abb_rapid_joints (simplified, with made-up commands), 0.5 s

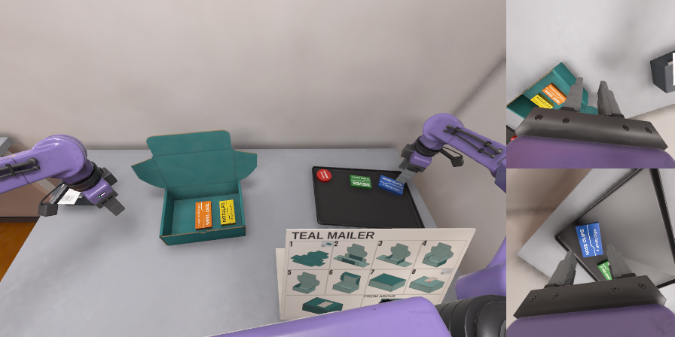R joints 89 67 62 55 -50 -79 -45, 500 -610 98, 0 0 -100, -79 61 0, 57. L joints 129 62 37 112 -57 -81 16, 463 317 196, 0 0 -100, 73 69 0, 30. Torso joints 830. Base. Head -9 53. Camera 123 -11 740, 60 -9 -80, -16 -99 0
T_ROB_R: MoveAbsJ [89.2,66.8,62.0,55.1,-50.5,-78.7,-45.2], v10, fine, tool0;
T_ROB_R: g_MoveTo 56.8;
T_ROB_L: MoveAbsJ [128.7,61.8,37.5,111.6,-56.6,-80.7,15.9], v10, fine, tool0;
T_ROB_L: g_MoveTo 29.8;
Set_torso [829.8];
Set_base [0.0,0.0,0.0];
Set_head [-9.0,52.9];

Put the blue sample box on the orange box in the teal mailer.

T_ROB_R: MoveAbsJ [83.2,62.7,61.4,49.6,-47.9,-73.2,-49.6], v60, fine, tool0;
T_ROB_R: g_MoveTo 76.8;
T_ROB_L: MoveAbsJ [128.7,61.7,37.5,111.5,-56.5,-80.7,16.0], v10, fine, tool0;
Set_base [0.1,0.0,0.0];
